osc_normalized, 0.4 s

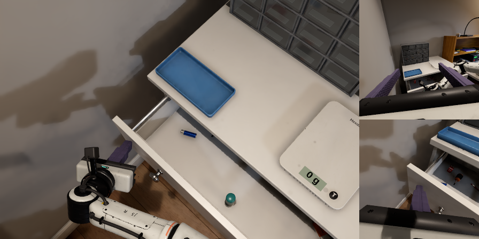R 537 -243 137, 69 -16 -70, -23 -97 0, 0. L 401 -76 529, 46 -87 -17, -87 -48 10, 128. Camera 251 -444 1019, 38 6 -92, -1 -100 -7

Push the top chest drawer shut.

[0.215, -0.206, -0.004, -0.027, -0.055, -0.079, 1.00, 0.000, 0.000, 0.000, 0.000, 0.000, 0.000, -1.00]
